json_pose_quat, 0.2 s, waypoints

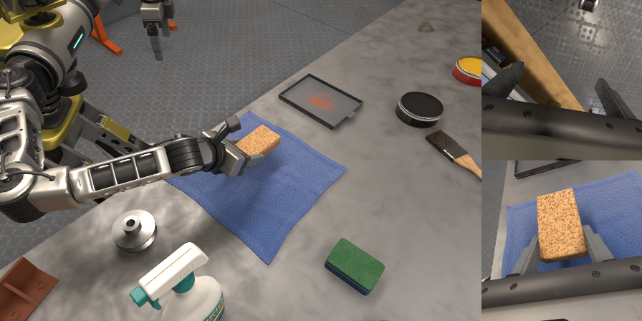R 573 -303 59, 57 58 -57, 71 -70 0, 61. L 342 4 159, 0 0 -100, 0 100 0, 110. Camera 562 -815 633, -1 64 -77, 100 0 -1
{"right": {"position": [0.573, -0.303, 0.059], "rotation": [0.179, -0.819, -0.341, -0.425], "gripper": 0.061}, "left": {"position": [0.342, 0.004, 0.159], "rotation": [0.000, 0.000, -1.000, 0.000], "gripper": 0.110}}

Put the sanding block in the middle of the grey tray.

{"right": {"position": [0.573, -0.303, 0.064], "rotation": [0.175, -0.819, -0.343, -0.426], "gripper": 0.055}, "left": {"position": [0.342, 0.003, 0.159]}}
